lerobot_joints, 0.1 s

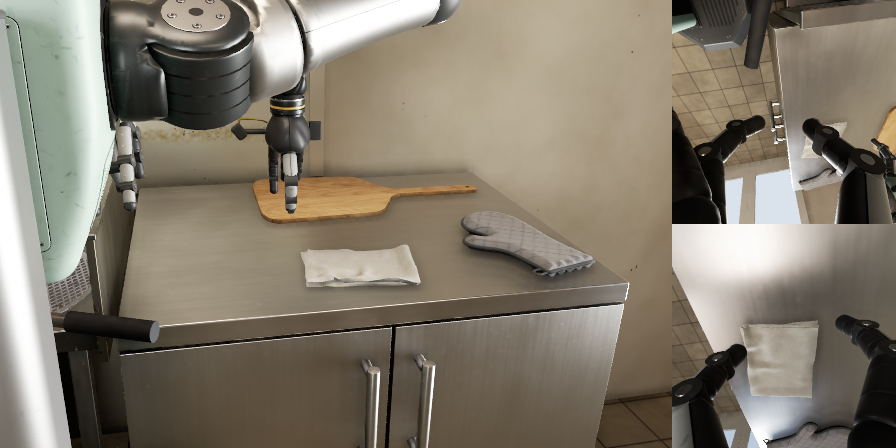R joints 118 63 -123 108 -79 9 137, 481 -392 144, 0 -1 -100, 100 -8 0, 123, tips 0 -46 144, 23 56 147, 0 94 136, -23 95 135. L joints 119 -5 -86 122 -71 11 32, 290 -146 248, 12 -21 -97, 97 -16 16, 36, tips 0 28 145, 23 -102 130, 0 -26 147, -23 -103 129. Torso joints 787. Camera -601 -224 521, 91 -21 -37, -22 -97 2
{"right_j1.pos": 118.4, "right_j2.pos": 63.0, "right_j3.pos": -123.2, "right_j4.pos": 107.9, "right_j5.pos": -79.3, "right_j6.pos": 9.0, "right_j7.pos": 136.5, "right_grip.pos": 97, "right_thumb_x.pos": 0.0, "right_thumb_y.pos": -46.3, "right_thumb_z.pos": 143.9, "right_index_x.pos": 23.0, "right_index_y.pos": 56.2, "right_index_z.pos": 146.8, "right_middle_x.pos": 0.0, "right_middle_y.pos": 94.0, "right_middle_z.pos": 135.8, "right_ring_x.pos": -23.0, "right_ring_y.pos": 94.6, "right_ring_z.pos": 135.5, "left_j1.pos": 118.7, "left_j2.pos": -5.0, "left_j3.pos": -86.0, "left_j4.pos": 121.7, "left_j5.pos": -70.5, "left_j6.pos": 11.2, "left_j7.pos": 31.9, "left_grip.pos": 29, "left_thumb_x.pos": 0.0, "left_thumb_y.pos": 27.7, "left_thumb_z.pos": 144.8, "left_index_x.pos": 23.0, "left_index_y.pos": -101.6, "left_index_z.pos": 130.2, "left_middle_x.pos": 0.0, "left_middle_y.pos": -26.2, "left_middle_z.pos": 146.5, "left_ring_x.pos": -23.0, "left_ring_y.pos": -103.0, "left_ring_z.pos": 128.8, "t1.pos": 787.4}

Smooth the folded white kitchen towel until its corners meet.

{"right_j1.pos": 122.4, "right_j2.pos": 61.0, "right_j3.pos": -124.7, "right_j4.pos": 114.8, "right_j5.pos": -78.6, "right_j6.pos": 11.3, "right_j7.pos": 141.7, "right_grip.pos": 98, "right_thumb_x.pos": 0.0, "right_thumb_y.pos": -46.9, "right_thumb_z.pos": 144.3, "right_index_x.pos": 23.0, "right_index_y.pos": 57.0, "right_index_z.pos": 146.9, "right_middle_x.pos": 0.0, "right_middle_y.pos": 94.3, "right_middle_z.pos": 135.6, "right_ring_x.pos": -23.0, "right_ring_y.pos": 94.0, "right_ring_z.pos": 135.7, "left_j1.pos": 118.7, "left_j2.pos": -5.0, "left_j3.pos": -86.0, "left_j4.pos": 121.8, "left_j5.pos": -70.5, "left_j6.pos": 11.1, "left_j7.pos": 32.0, "left_grip.pos": 29, "left_thumb_x.pos": 0.0, "left_thumb_y.pos": 27.9, "left_thumb_z.pos": 144.8, "left_index_x.pos": 23.0, "left_index_y.pos": -103.1, "left_index_z.pos": 128.7, "left_middle_x.pos": 0.0, "left_middle_y.pos": -26.3, "left_middle_z.pos": 146.5, "left_ring_x.pos": -23.0, "left_ring_y.pos": -102.9, "left_ring_z.pos": 128.9, "t1.pos": 787.8}
